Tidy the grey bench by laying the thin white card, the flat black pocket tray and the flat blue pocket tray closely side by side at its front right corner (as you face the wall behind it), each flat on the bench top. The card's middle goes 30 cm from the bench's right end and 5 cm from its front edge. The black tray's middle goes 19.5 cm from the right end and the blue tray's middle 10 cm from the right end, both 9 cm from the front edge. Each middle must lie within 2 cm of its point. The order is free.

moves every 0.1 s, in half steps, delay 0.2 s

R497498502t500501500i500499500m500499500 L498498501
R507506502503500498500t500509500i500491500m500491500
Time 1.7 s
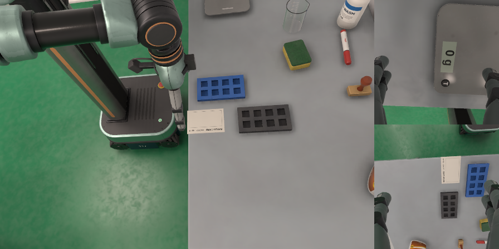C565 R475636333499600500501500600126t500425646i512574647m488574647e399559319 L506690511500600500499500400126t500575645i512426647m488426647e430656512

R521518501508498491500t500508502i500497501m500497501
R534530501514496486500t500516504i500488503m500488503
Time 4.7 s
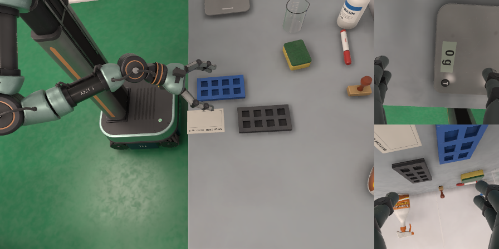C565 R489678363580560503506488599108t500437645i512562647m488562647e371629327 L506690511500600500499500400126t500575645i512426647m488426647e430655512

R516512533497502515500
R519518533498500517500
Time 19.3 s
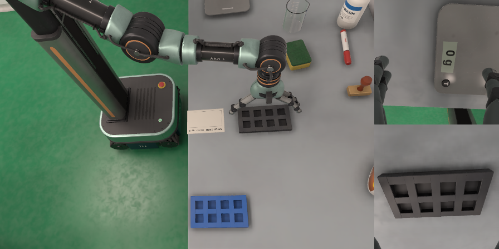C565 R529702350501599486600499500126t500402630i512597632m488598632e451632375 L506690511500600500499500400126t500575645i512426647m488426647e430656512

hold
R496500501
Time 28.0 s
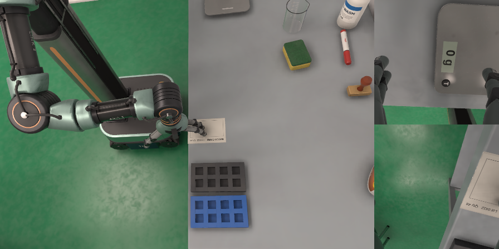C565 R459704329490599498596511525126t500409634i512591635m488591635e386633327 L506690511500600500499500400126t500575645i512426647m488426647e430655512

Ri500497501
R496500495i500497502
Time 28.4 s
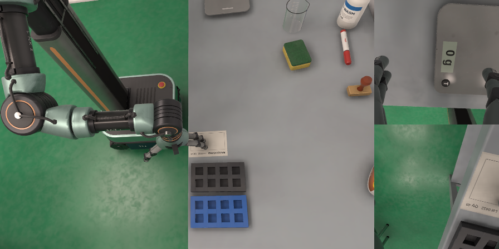C565 R460704322490599498596510525126t500409634i512591635m488591635e387631326 L506690511500600500499500400126t500575645i512426647m488426647e430655512

R498484497
R499456496
R509432485i500499500m500499500
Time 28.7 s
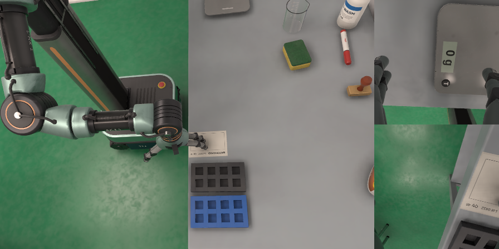C565 R459703322490599498596510525126t500409634i512591636m488591636e387630325 L506690511500600500499500400126t500575645i512426647m488426647e430655512

R521418468i500501499m500501499
R528418458i500502499m500502499
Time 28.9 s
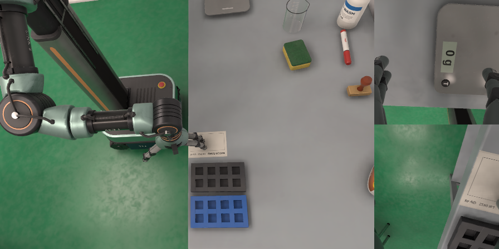C565 R460698321489599498596511525126t500409634i512589637m488589637e388625322 L506690511500600500499500400126t500575645i512426647m488426647e430655512

R527430460
R519452472
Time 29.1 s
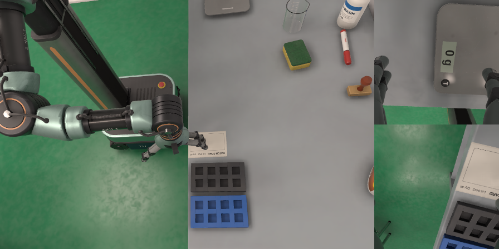C565 R463689316489599497596511525126t500409634i512589636m488589637e391620320 L506690511500600500499500400126t500575645i512426647m488426647e430655512

R506478488
hold
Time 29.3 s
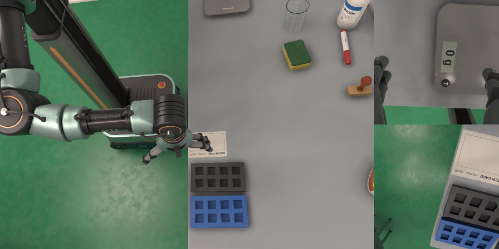C565 R466683312489599498596511525126t500408634i512591636m488590636e393619320 L506690511500600500499500400126t500575645i512426647m488426647e430655512

hold
hold
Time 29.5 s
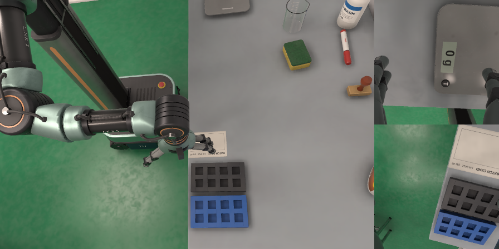C565 R466682311489599498596512525126t500408634i512591636m488591636e393619320 L506690511500600500499500400126t500575645i512426647m488426647e430655512

hold
hold
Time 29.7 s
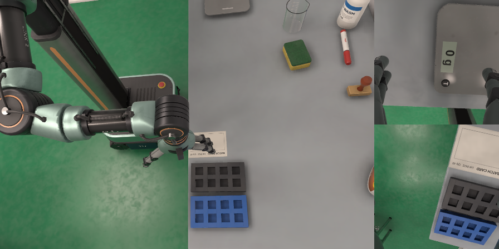C565 R466681311489599498596512525126t500408634i512591636m488590636e393619320 L506690511500600500499500400126t500575645i512426647m488426647e430655512

hold
hold
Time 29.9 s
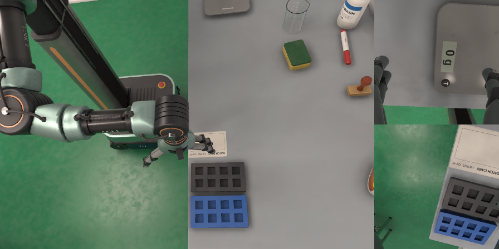C565 R466682311489599498596512525126t500408634i512591636m488590636e393619320 L506690511500600500499500400126t500575645i512426647m488426647e430655512

hold
hold
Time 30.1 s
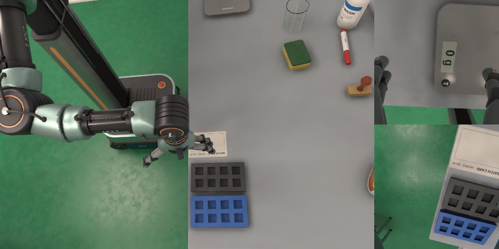C565 R466682311489599498596512525126t500408634i512591636m488590636e393619320 L506690511500600500499500400126t500575645i512426647m488426647e430655512

hold
hold
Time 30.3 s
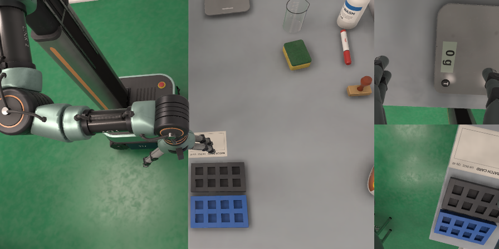C565 R466682311489599498596512525126t500408634i512591636m488590636e393619320 L506690511500600500499500400126t500575645i512426647m488426647e430655512

done
